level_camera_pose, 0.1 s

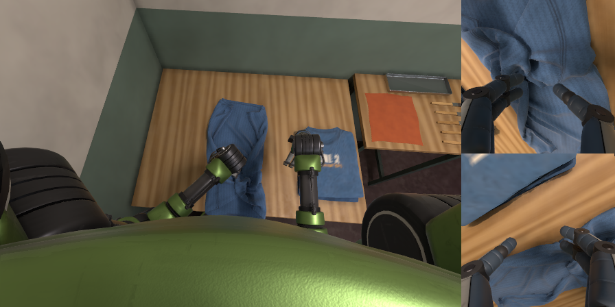R 254 823 298, -4 100 -5, -41 -6 -91, 62, tips 0 -40 146, 12 39 147, -12 39 147. L -10 867 243, 21 98 -3, -85 20 48, 42, tips 0 30 146, 12 -29 147, -12 -29 147. Base. Camera 977, 0 94 35, 100 0 0
R563706324496600495459494409062t500500500i500500500m500500500 L498717311521598497415520548042t500500500i500500500m500500500 B500500500

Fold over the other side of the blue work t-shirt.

R563706324496600495459494409063i500501500 L501719309524597497412523540041i500500499
